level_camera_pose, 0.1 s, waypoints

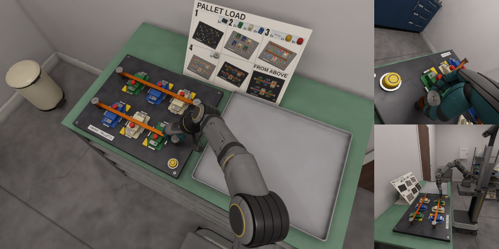R -93 792 333, 0 100 0, -97 0 24, 25, tips 13 21 104, 20 59 105, 6 58 105. Base. Camera 869, -6 90 44, 100 7 0
R477698333500600500403500524025t500500500i500500500m500500500 B500500500

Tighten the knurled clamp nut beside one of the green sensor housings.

R477698333500600500403500524024t501505498i500499500m500499499 B500499500
